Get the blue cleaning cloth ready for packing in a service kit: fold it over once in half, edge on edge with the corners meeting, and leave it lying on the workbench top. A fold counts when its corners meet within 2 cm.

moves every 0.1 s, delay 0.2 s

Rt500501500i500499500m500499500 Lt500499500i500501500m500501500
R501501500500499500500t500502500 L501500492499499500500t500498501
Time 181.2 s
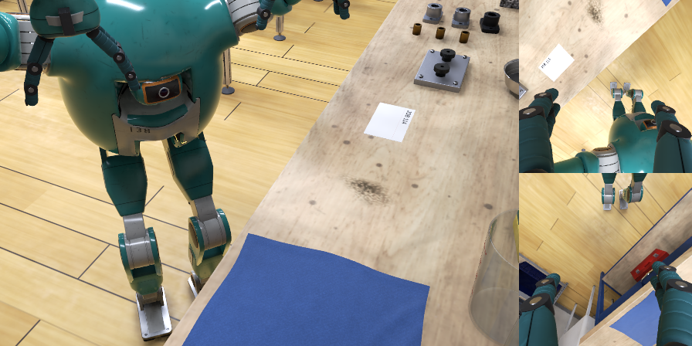C539 R437599425500600500594500534126t500425646i512574647m488574647e370575422 L521589468500600499406499465126t500575645i512426647m488426647e562567519

R503502500500497500500t500510504i500492503m500492503e501498501 L502501479498496500500t500489504i500508503m500508503e497501485
R506504499500495500500t500504500i500497500m500497500e502496502 L502503466497494499500t500496500i500504500m500504500e495501477
R507505499500494500500t500510499i500489499m500489499e502497501 L503504457496492499500t500491499i500511500m500511500
R509505500500494500500e504498500 L503506453495491499500t500494498
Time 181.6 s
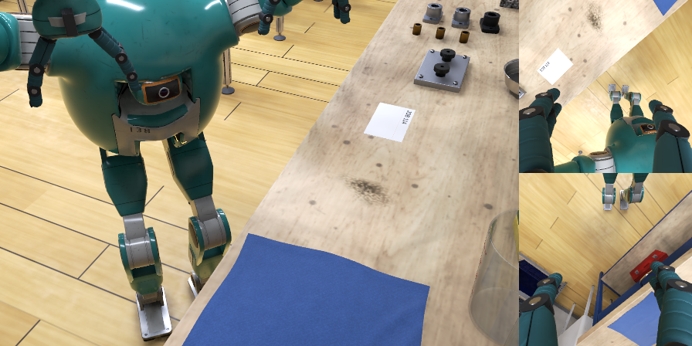C539 R437600425500600500593500536126t500428646i512572647m488572647e370575423 L521589464500600498407499463126t500572647i512428647m488428647e561567516

R509507500500494500500t500508499i500491499m500491499e505498500 L503508451494491500500t500492499i500509499m500509499
R510507499500493500500t500506499i500489499m500489499e505498500 L504511451494491500500t500493499i500510499m500510499
R511507499500493500500t500506500i500488500m500488500e506498500 L504513451494491500500t500494499i500510499m500510499
R512508500500493500500t500506500i500488500m500488500e506497501 L503515451494490500500t500494500i500511500m500511500
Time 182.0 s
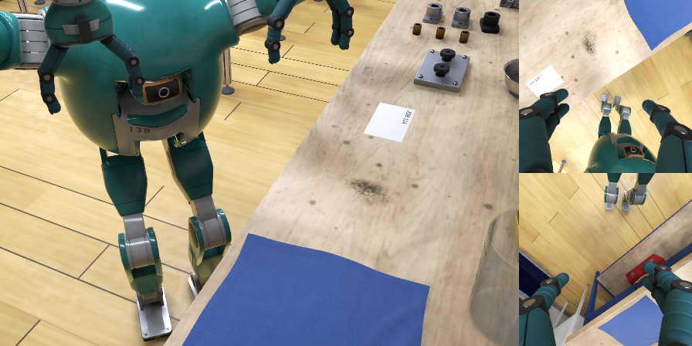C539 R441603425500600500589500545103t500439646i512559647m488559647e372574423 L522592442501600491413496450103t500561646i512441647m488441647e557566505

R512509500500493500500t500507500i500488500m500488500e506494503 L503517452494490500500t500493500i500512500m500512500
R512508500500492500500t500508500i500488500m500488500e507495502 L504519453494490500500t500493500i500512500m500512500
R513508499500492499500t500508500i500489500m500489500 L504521454493491500500t500492500i500512500m500512500
R514510499500493499500t500508500i500489500m500489500 L503523454493491500500t500492500i500512500m500512500
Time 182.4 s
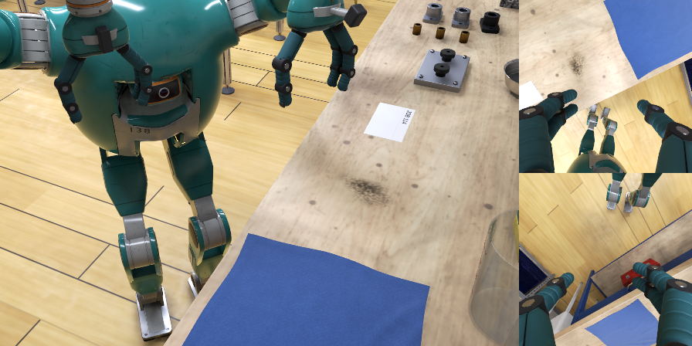C539 R446606424500600500584500555081t500447646i512545646m488545646e375572423 L523598420502599483422492438082t500553646i512454647m488454647e552568494

R514510499500493500500t500509500i500494500m500494500 L503525455493490501500t500491500i500506500m500506500
R515510499500493500500t500509500i500495500m500495500 L503527456493490501500t500491500i500505500m500505500
R516511500500493500500t500510500i500495500m500495500 L503528457494491501500t500491500i500505500m500505500
R516511500500493500500t500512500i500495500m500495500 L503529458494491502500t500488500i500505500m500505500
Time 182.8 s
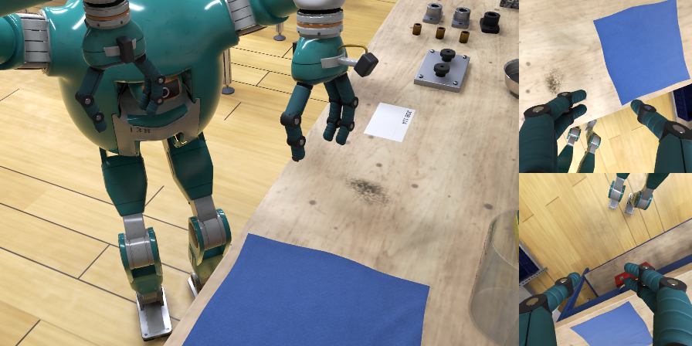C539 R452610424500600500577500564060t500457646i512534647m488534647e380573422 L524608400504597475431485429061t500544646i512465647m488465647e546572483

R516511499500493500500t500512500i500495500m500495500 L503530458493490502500t500488500i500505500m500505500
R516511499500493500500t500505500i500495500m500495500 L503531460493490502500t500490500i500505500m500505500
R517512499500492500500t500505500i500496500m500496500 L503532461493491502500i500505500m500505500
R516512499500493500500t500507498i500495499m500495499 L503532464493491502500t500495499i500504499m500504499
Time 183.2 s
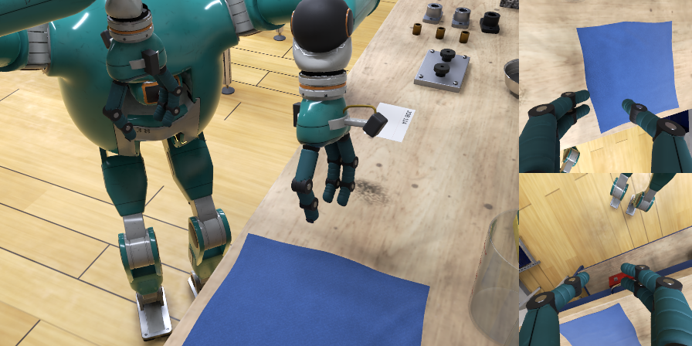C539 R458615423500600500570500571044t500468646i512530647m488530647e386575420 L525619384505595469441478422046t500532646i512470647m488470647e540580473

R515511499500494499500t500514496i500491498m500491498 L502532468494492502500t500489497i500509498m500509498
R513509500499495499500t500503499i500497499m500497499e510500501 L501528475495494501500t500499500i500501500m500501500
R511507500499496500500t500497501i500502501m500502501e509500501 L501524483496495501500t500502501
R507503500500498500500 L501515490497497501500
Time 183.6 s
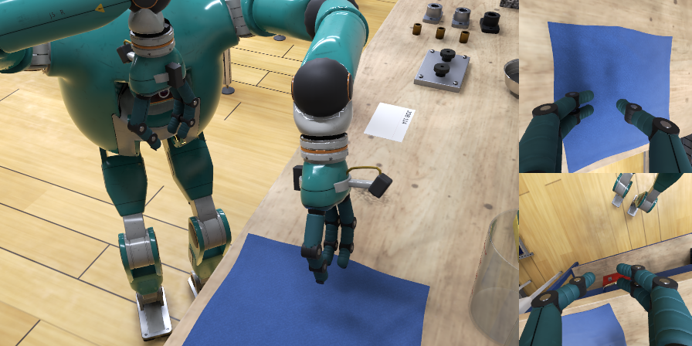C539 R466620423500600500562500579025t500479643i512522645m488522645e393578419 L525635367507592461453468417028t500522644i512477646m488477646e532589464

R503502500 L501507496
hold
hold
hold
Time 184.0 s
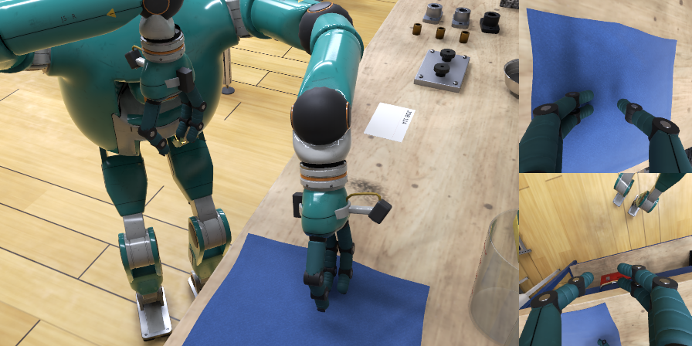C539 R469622423500600500560500580034t500474645i512525647m488525647e396579419 L526640363507591459457465417033t500526646i512475646m488475646e530594461

L500502500
L499506500
L500508500
L500507500
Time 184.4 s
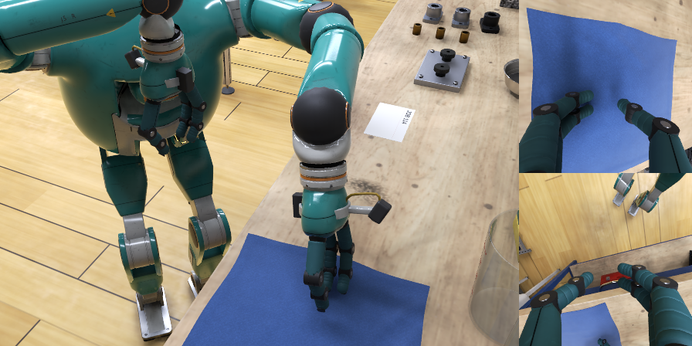C539 R469622423500600500560500580034t500474645i512525647m488525647e395579419 L526640363507591458457465417034t500526646i512475646m488475646e530594462

L500506500
L500506500m500498501
L501505503501500500500
L504505509502500500500m500496502
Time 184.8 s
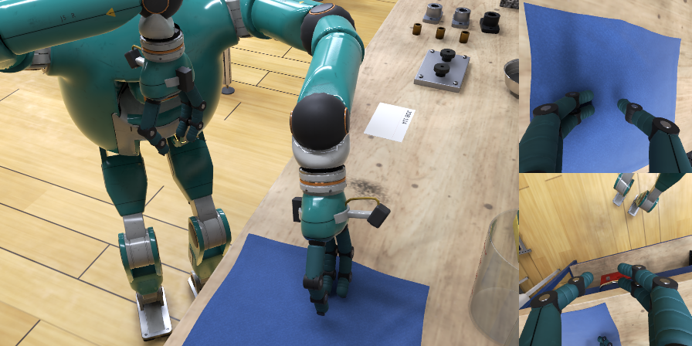C539 R469622423500600500560500580034t500474645i512525647m488525647e395579419 L526642364507591458457465417032t500526646i512475646m488478645e531595462

L508505518503500501500m500494502
L512504526505499501500m500491503
L515504533506500501500m500489503
L518505539508500501500m500488503
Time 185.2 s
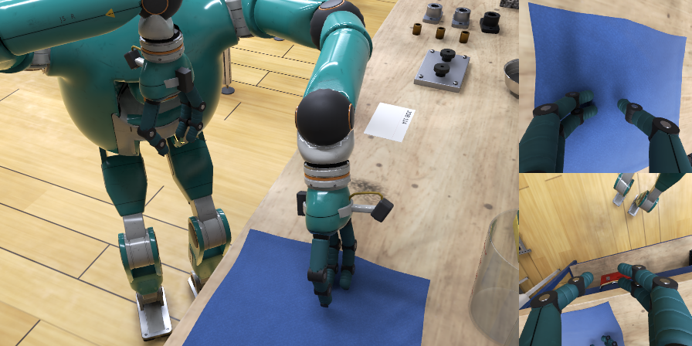C539 R468622423500600500560500580034t500474645i512525647m488525647e395579419 L527643367507591460457467416031t500526646i512475646m488481645e535594464

L520505543509500502500m500486503
L520505544509500502500m500485503
L521506545509500502500m500485504
L521506546509500502500m500485504
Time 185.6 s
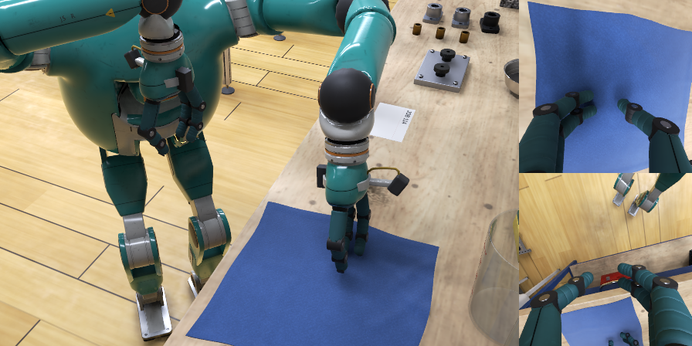C539 R469622423500600500560500580034t500474645i512525647m488525647e395579419 L536643385505595471458476413031t500526646i512475646m488480645e547591473

L521506546509500502500m500484504
L521506546509500501500m500484503
L521506545509500501500m500484503
L521506545510500502500m500484503
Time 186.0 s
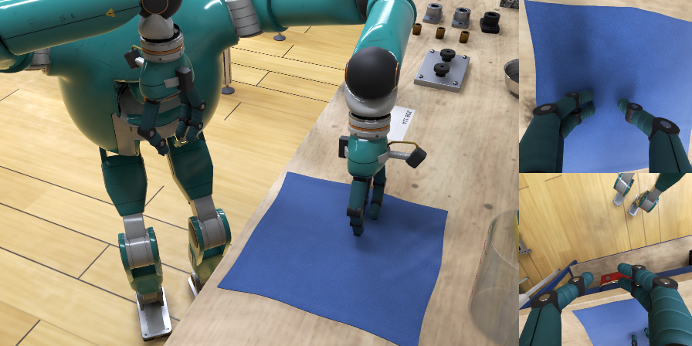C539 R468622423500600500560500580034t500474645i512525647m488525647e395579419 L543644402503598480458483411032t500526646i512475646m488478646e558589486

L520506543509500502500
L517505539508500501500
L514505532506500501500
L512505525505500501500m500491502
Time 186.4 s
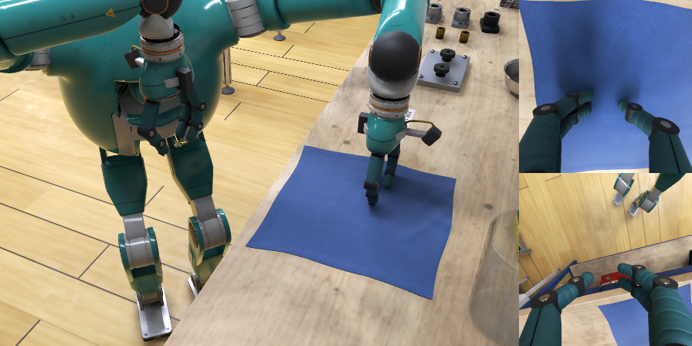C539 R468622423500600500560500580034t500474645i512525647m488525647e395579419 L553644422501600493458495409035t500526646i512475646m488472647e565589498

L508505517504500501500m500493502
Lm500495502
Lm500496502
L501504501m500497501
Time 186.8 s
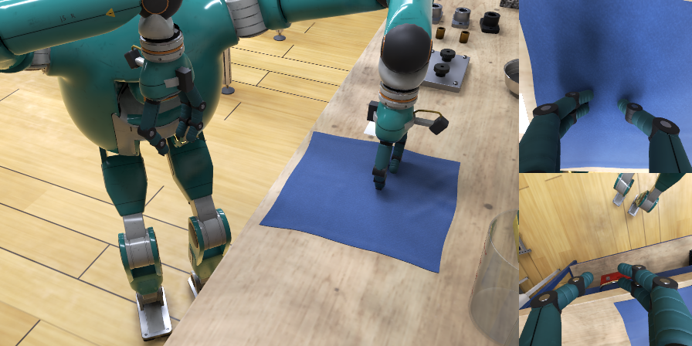C539 R469622423500600500560500580034t500474645i512525647m488525647e395579419 L557645431501600499459500409037t500526646i512475646m488469647e568589504

Lm500498501
R509501502500498500500 L501503501m500498501
R523503504500496499500 L501500500m500499501
R536505507500495498500 L502497499m500500501
R545507508499494498500 L502493498m500501500
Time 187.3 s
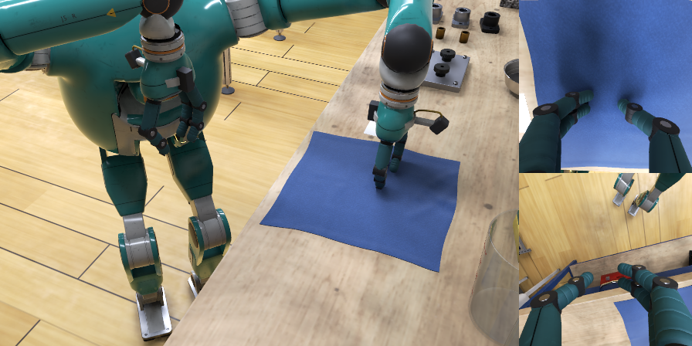C539 R470622423500600500559500581034t500474645i512525647m488525647e397579420 L557645431500600500459501409036t500526646i512475646m488470648e568589504

R549509509499494498500e543503514 L503491497m500504499
R551509510499493498500e546502519 L505491495m500504498
R552509510499493498500e546506522 L509492491m500504498
R552510510499493498500e546510525 L514492486m500502499
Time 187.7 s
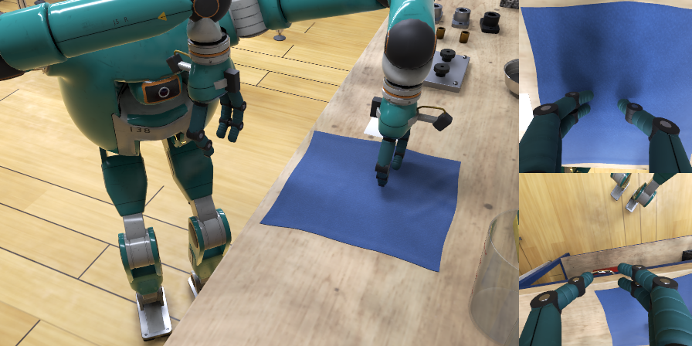C539 R488625426502600500552499586034t500474645i512525647m488525647e413580423 L558642430500600500458500409036t500526646i512475646m488471648e568589504

R551512510499494497500e546509529 L521494480500499500500
R549515509499495497500 L527495474
R541518508499496498500 L530499471500499499500
R528520505500497499500 L529503471500499499500
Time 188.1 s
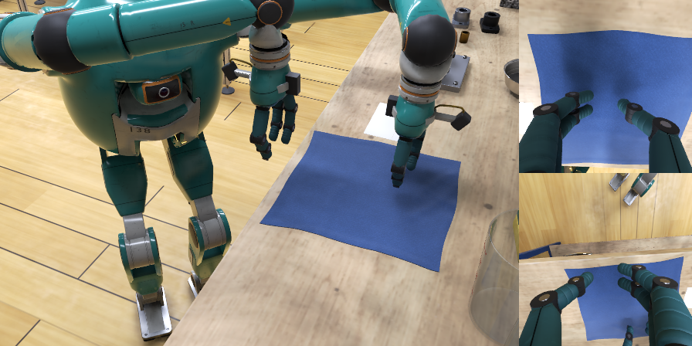C539 R511629429505600499543499590034t500474645i512525647m488525647e434584434 L564639424500600500459500409034t500526646i512475646m488474646e565589498

R517519503 L525505475
R510515501 L519504480
R505509500499500499500 L512503488
L505502495
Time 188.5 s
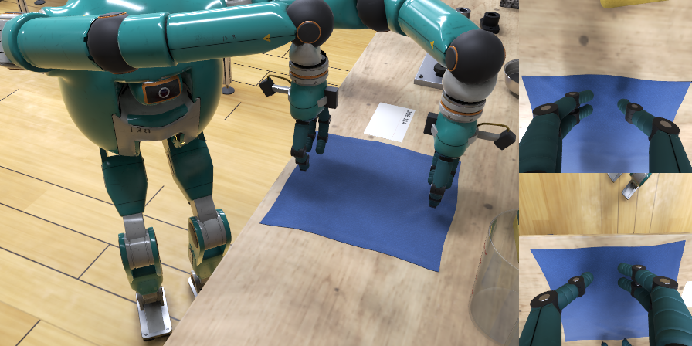C539 R524637432506600500539498592034t500474645i512525647m488525647e448590444 L576639412500600501460501408034t500526646i512475646m488474646e557592483

R500500500
L500500500
L500500500500499500500
R496504501501500501500 L497503502
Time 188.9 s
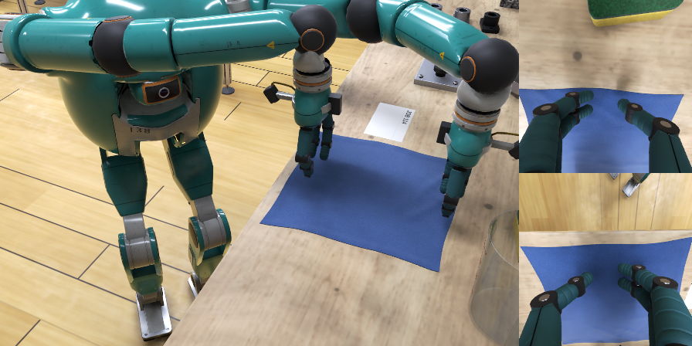C539 R525640432506600499539499592034t500474645i512525647m488525647e448592444 L579640409500600501460501408034t500526646i512475646m488474646e552594477

R491510502501500504500 L490507504500498500500
R490513502501499504500 L490510505
R494513501 L494510503
R498511500 L498509501
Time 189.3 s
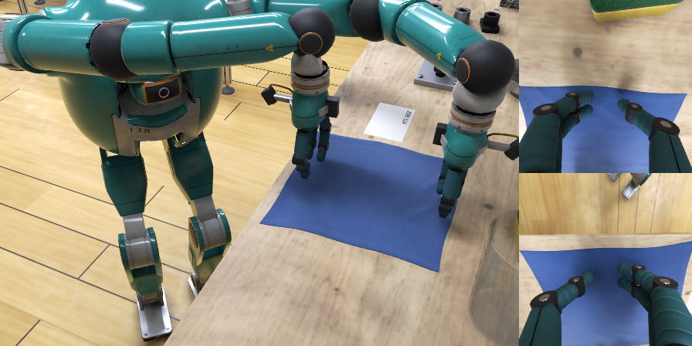C539 R523642432504600500539499592034t500474645i512525647m488525647e447593443 L577641410501600501462501408034t500526646i512475646m488474646e555594480

R500507500 L499507500
R500504500 L500505500
R500504500 L500506500t500501500
R500504499
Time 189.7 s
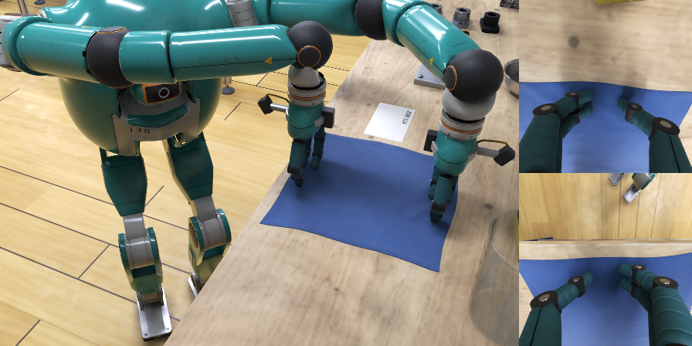C539 R522646433503600500538499593034t500474645i512525647m488525647e446595441 L575645411501600500462500407034t500526646i512475646m488474646e557594482

R500504499 L500505500
R501505499 Lt500501500
hold
Rt500499501 L500505500
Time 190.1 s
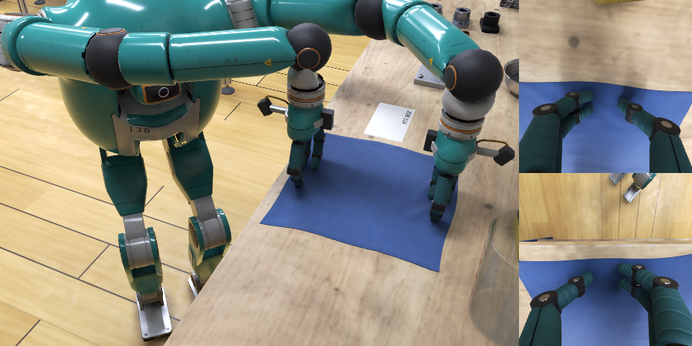C539 R522647433503600500538499593034t500474645i512525647m488525647e446595440 L575645411500600500462500407034t500526645i512475646m488475646e557595482

Li500499501
Ri500499500m500499500 Lm500500501
Rt500502500i500498500m500498500 Lt500499500i500501500m500501500
Rt500507499i500494499m500494499 Lt500493499i500505499m500505499
R500504500501500500500t500512497i500491498m500490498 L500505499501500500500t500488497i500509498m500509498
R500504500t500513496i500490497m500489497 Lt500487497i500509498m500509498
Rt500510497i500491498m500491498 Lt500490497i500508498m500508498
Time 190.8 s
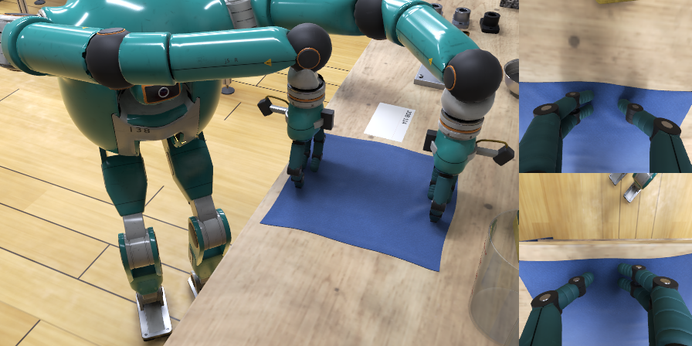C539 R522647433503600500538499592031t500476645i512524646m488524647e446595440 L575645411501600500462500407032t500525645i512476646m488476646e557595482

R501503499501500500500t500507498i500493499m500493498 L501504500501500500500t500493498i500507499m500507499
R501503499502500500500i500495500m500495499 L500504500502500500500t500495499m500506499
R500503499t500504499i500496500m500495499 L500504499502500499500i500504500
R500504499502500499500t500503500i500497500 L500504499502500499500t500497500i500504500m500504500
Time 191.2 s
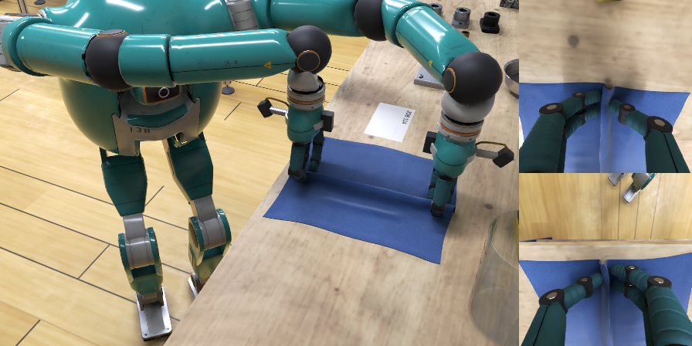C539 R522648433503600501538498592007t500489641i512513643m488513644e446596440 L575646411501600501462501407009t500512641i512486644m488486644e557595482

Rt500503500i500497500m500497500 L501504499502500499500t500497500
R500504499501500500500t500503500m500497500 L501505499502500500500t500497500i500503500m500503500
Ri500497500 Lt500497500i500503500m500503500
Rt500503500i500497500m500496500 L501505500t500497500i500503500m500503500
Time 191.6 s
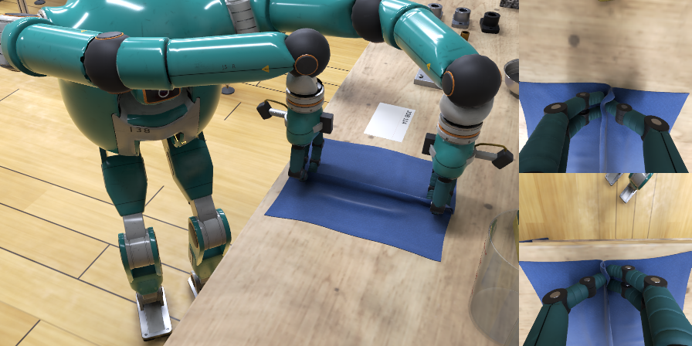C539 R522648432504600504538495592000t500493641i512509643m488509643e445596439 L575646411502600504462504407000t500508641i512491643m488491643e555595480

Li500503500m500503500
Rt500503499i500496500m500496499 Lt500497500i500504500m500504500
Rt500504499m500495499 Lt500496499
Lm500504499
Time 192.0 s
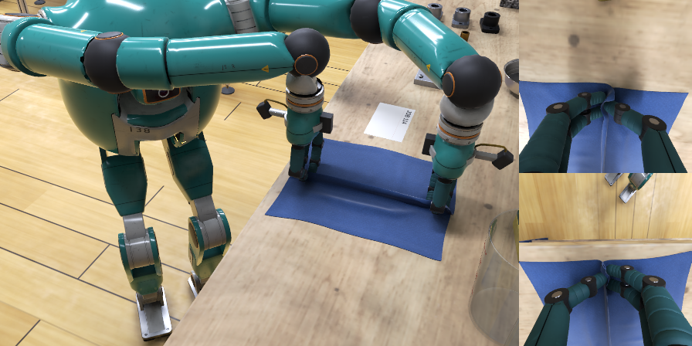C539 R522648433504600504538494592000t500493641i512508643m488508644e445596439 L575646411502600504463505407000t500506641i512492643m488492644e555595479

Ri500496499 Lt500495499i500505499m500505499
R500500500498500501500t500505498m500495498 L501501500498501501500
R500495500495500503500 L501496500496501502500t500495498
R501490501496500502500i500495499m500494498 L501491500t500494497i500506498m500506498
R500486501498500500500 L501486501t500493497
